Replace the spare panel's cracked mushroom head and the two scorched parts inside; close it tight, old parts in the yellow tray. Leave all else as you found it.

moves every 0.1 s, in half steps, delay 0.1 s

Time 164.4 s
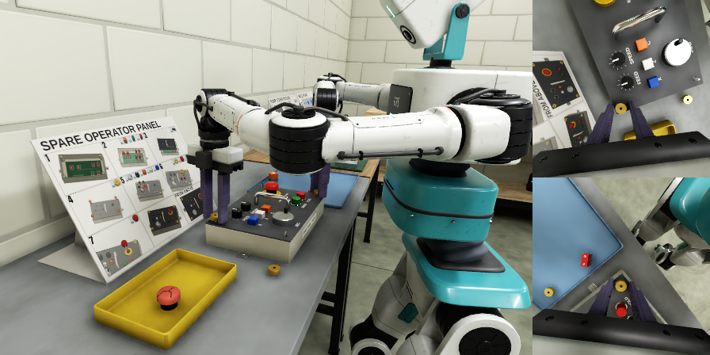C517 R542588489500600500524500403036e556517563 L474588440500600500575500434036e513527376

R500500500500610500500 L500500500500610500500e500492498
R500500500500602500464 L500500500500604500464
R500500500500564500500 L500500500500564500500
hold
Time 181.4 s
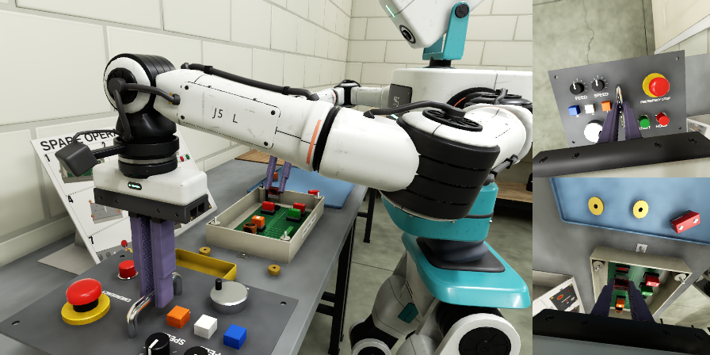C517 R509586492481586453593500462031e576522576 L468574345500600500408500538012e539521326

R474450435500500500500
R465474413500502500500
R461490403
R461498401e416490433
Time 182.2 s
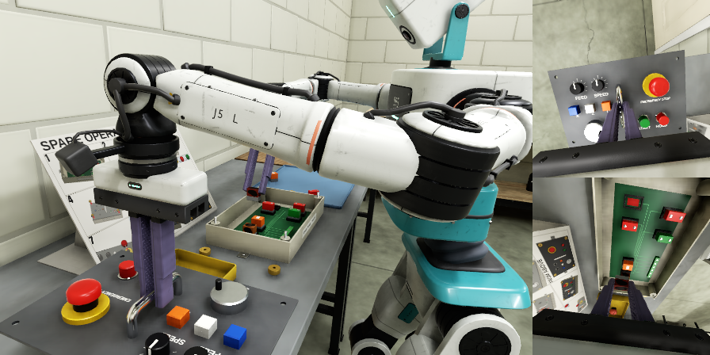C517 R494577455482587454592499462031e547516554 L468574345500600500408500538012e539521326

R459498401 L502494502
R461498403498502502500
R461500403
R459500403
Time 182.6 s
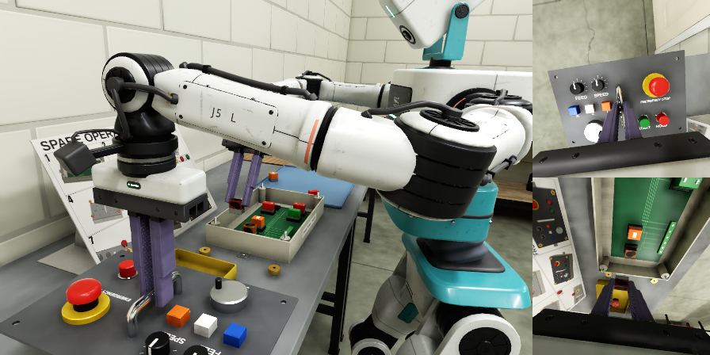C517 R485577434481587454592499461031e534516534 L468574345500600500408500538012e539521326

R457500401
R459500401
R461506407
R466532425
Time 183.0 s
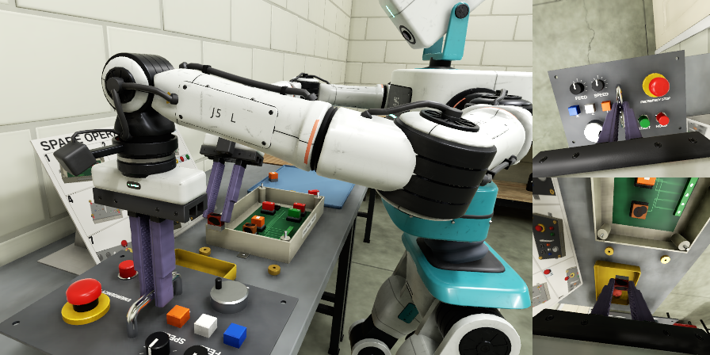C517 R476577412482587454592499461031e529517510 L468574345500600500408500538012e539521326

R476562447498502504500
R485576474
R494574494
R498558504
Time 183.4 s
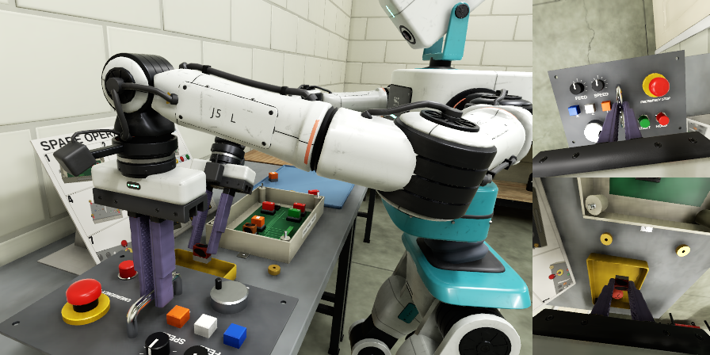C517 R472590402480587454592500460031e529525494 L468574345500600500408500538012e539521326

R500540504
R500518502
hold
hold
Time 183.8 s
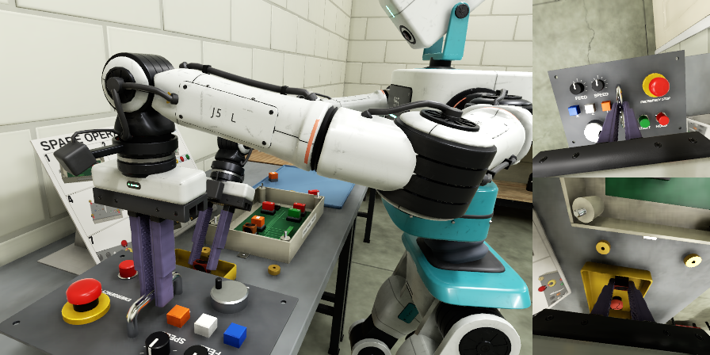C517 R472597402480586454592500460031e529530494 L468574345500600500408500538012e539521326

R500500502500500500515
hold
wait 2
R500500500
hold
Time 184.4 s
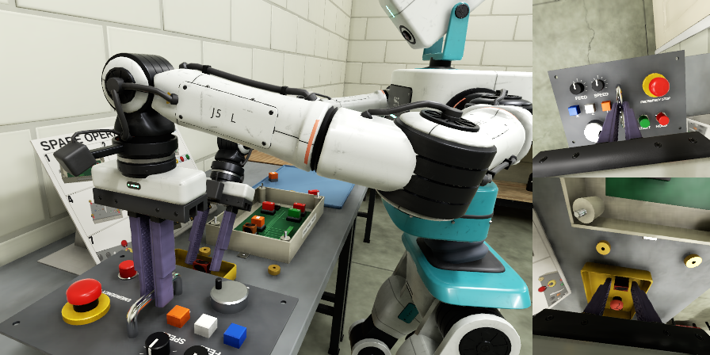C517 R472597402480586454592500460046e529530494 L468574345500600500408500538012e539521326

R502496500
R502476500
R502452504
R508432516
R517426533498500500503
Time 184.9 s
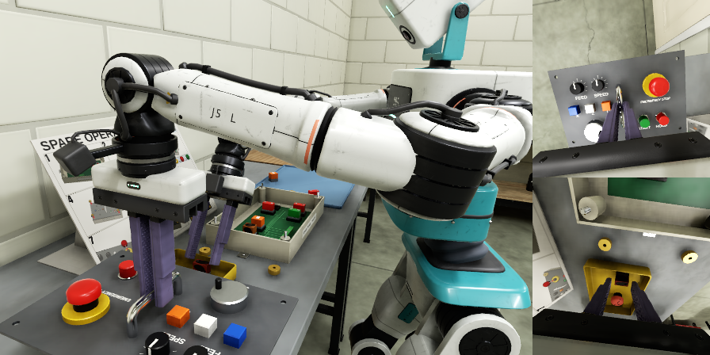C517 R472593402480586454592500460046e529527495 L468574345500600500408500538012e539521326

R530448559494500502500
R542478579490498504500e504484620
R547496591490498504500e516494629
R549500593490498502494e526502623
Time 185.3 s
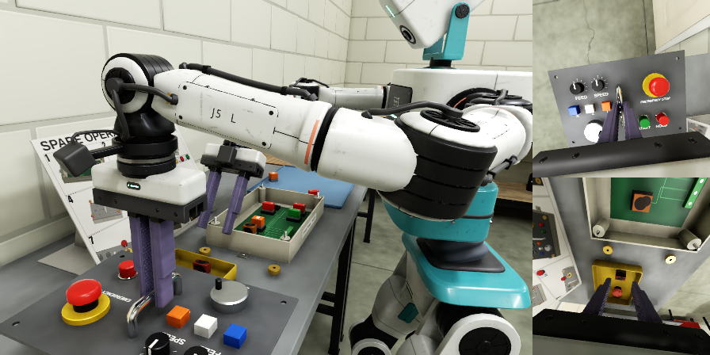C517 R478582414478584450592501460049e529520513 L468574345500600500408500538012e539521326

R549500593490498502500e537506617
R547502591490496502500
R546516585490496502500
R542532575492498502500
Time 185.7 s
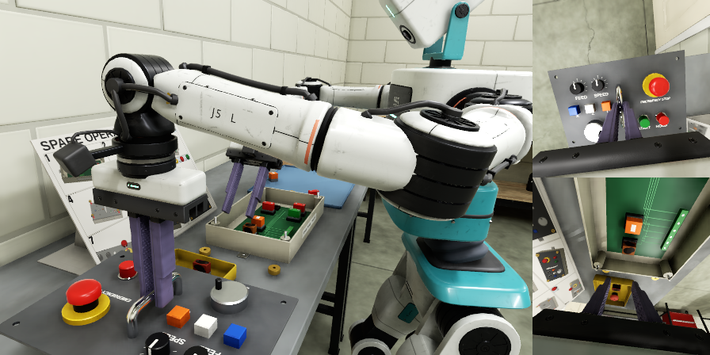C517 R488581434476579444592500461043e537521539 L468574345500600500408500538012e539521326

R527552547
R511564518498498500500
R502556504
R500536502
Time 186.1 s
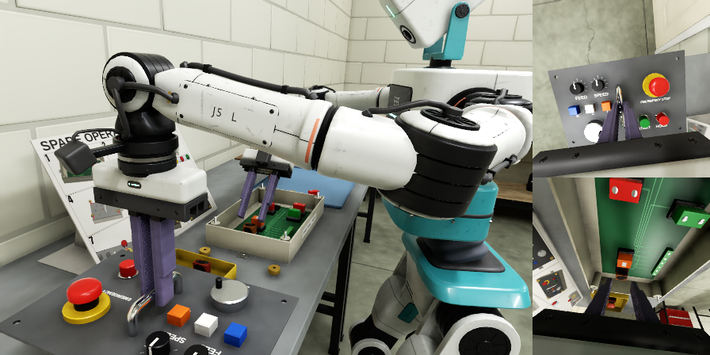C517 R494591444476577440593500462043e544528551 L468574345500600500408500538012e539521326

R502516500
R500506500
hold
R500500500500502500460
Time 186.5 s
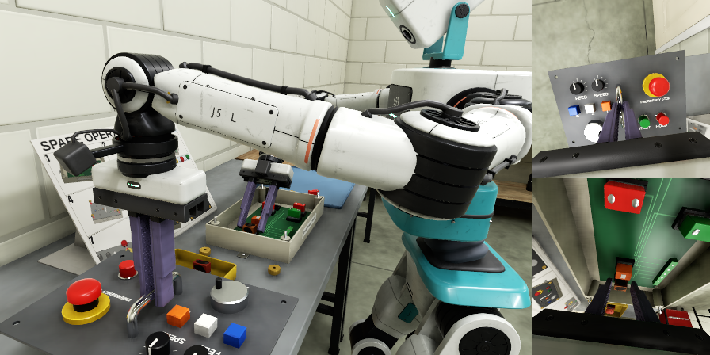C517 R494596444476576440593500462043e545531550 L468574345500600500408500538012e539521326

R502498502500502500460
R502498502500500500460
hold
hold
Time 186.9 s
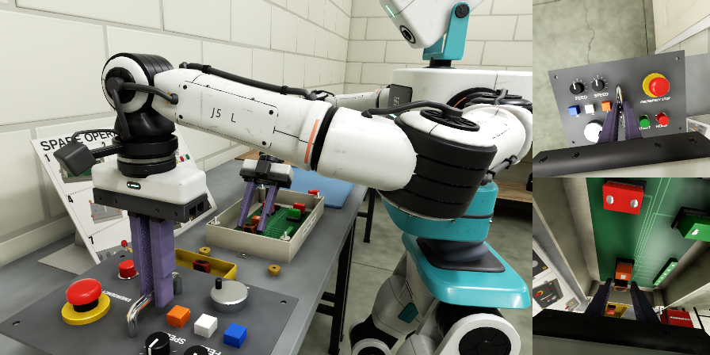C517 R494596445476577440592500462043e545531551 L468574345500600500408500538012e539521326

R502500498500500500473
hold
hold
hold
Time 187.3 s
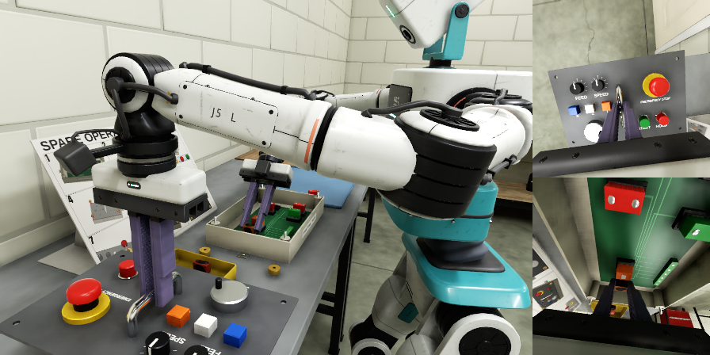C517 R494596445476577441592500462027e545531550 L468574345500600500408500538012e539521326

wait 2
R502490500
R502480498e498484500
R502468498
R502456498
R502444500
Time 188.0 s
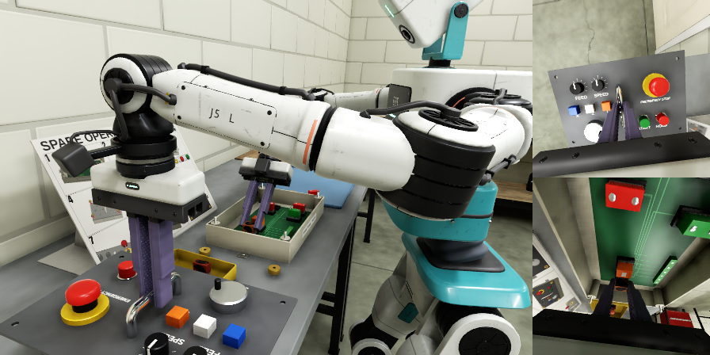C517 R494594445476577441592500462027e544528550 L468574345500600500408500538012e539521326

R498436498 L500496500
R487432474
R476442445
R462466425
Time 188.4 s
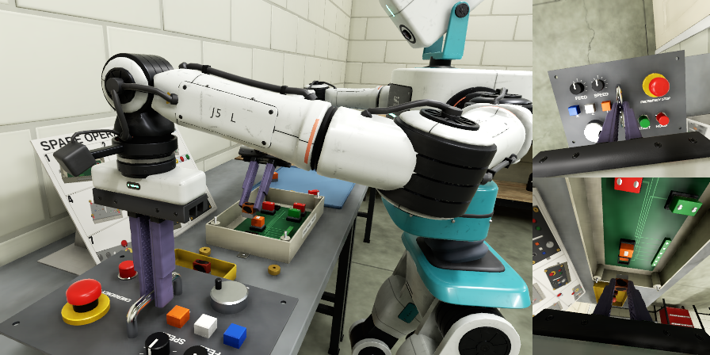C517 R493580442476576440592500462027e543522549 L468574345500600500408500538012e539521326

R457488413500502502500e455488413
R455498407
R453498407
R453498407498502502500
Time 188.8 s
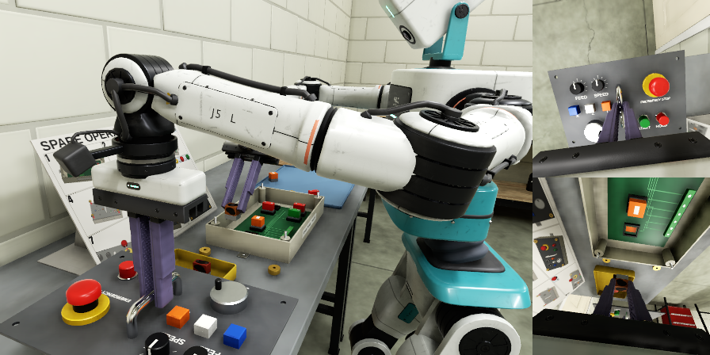C517 R484576424476577441592500462027e533520531 L468574345500600500408500538012e539521326

R453500407498504502500
R453502407
R455510413
R466540433500502502500
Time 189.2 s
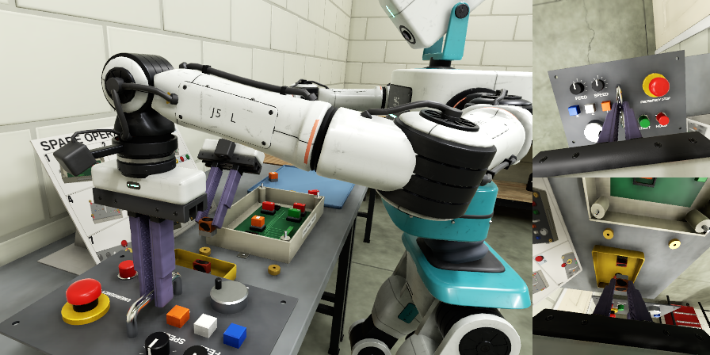C517 R473576403475577441592499461027e528522508 L468574345500600500408500538012e539521326

R477572459
R488582484
R496574498
R500556502
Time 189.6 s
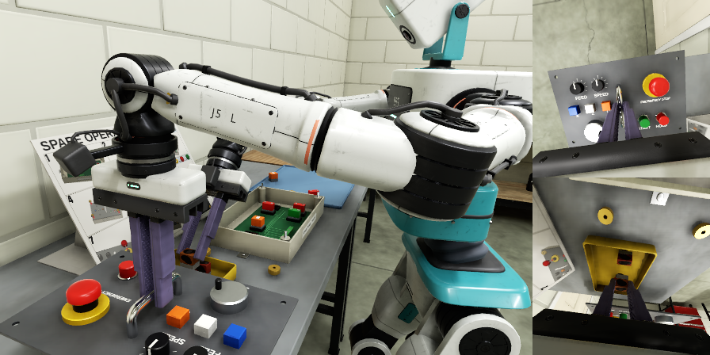C517 R468589393475577441592499460027e530530493 L468574345500600500408500538012e539521326

R500536502
R500518502
hold
hold
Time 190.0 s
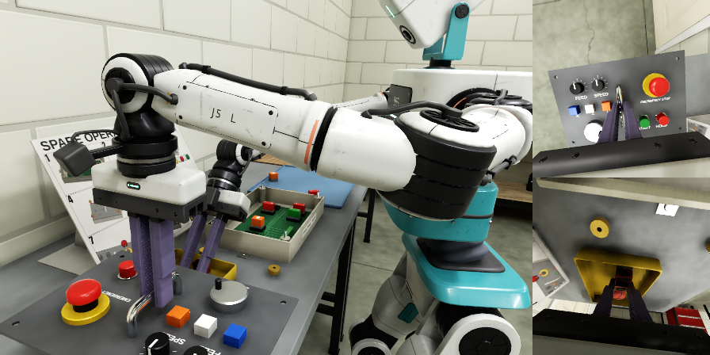C517 R468597393474576441592500460027e530535492 L468574345500600500408500538012e539521326

R502502500500500500515
hold
hold
hold
R500498500
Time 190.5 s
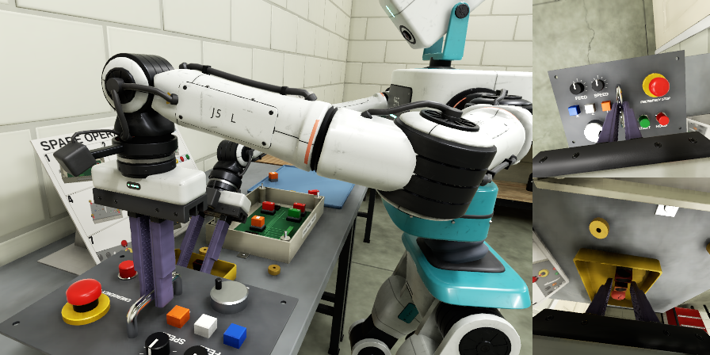C517 R468598393474576441592500460042e530535492 L468574345500600500408500538012e539521326

hold
R500484500
R500462500
R502436508
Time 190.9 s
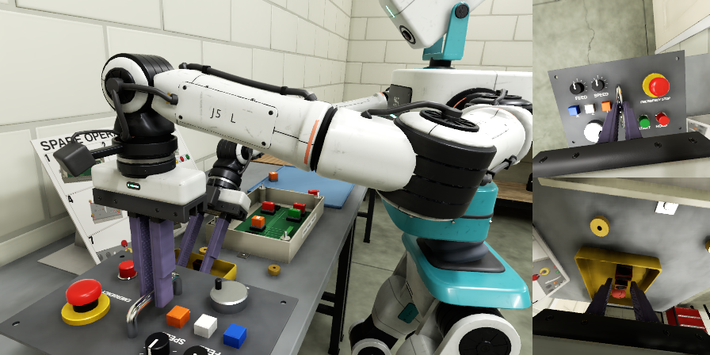C517 R468596393474576441592500460042e530534492 L468574345500600500408500538012e539521326

R505416520502498500500
R513428546506492498500
R522462579510488496500
R529488603510486494500
